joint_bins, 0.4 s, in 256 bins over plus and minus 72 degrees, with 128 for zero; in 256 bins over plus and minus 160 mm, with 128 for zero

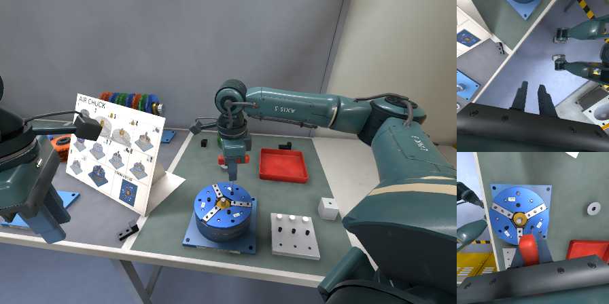R joints 87 65 -82 107 -91 95 -17, 433 -318 156, 0 -2 -100, 86 -51 1, 17. L joints 123 19 -106 101 -60 81 -31, 399 31 259, 0 0 -100, -96 27 0, 22. Torso joints 421. Base. Head -37 34. Camera 100 -53 517, 66 -50 -57, -60 -80 0

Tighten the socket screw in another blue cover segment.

128 129 128 129 127 126 67 1 128 128 128 128 128 128 128 51 128 128 128 128 128 128
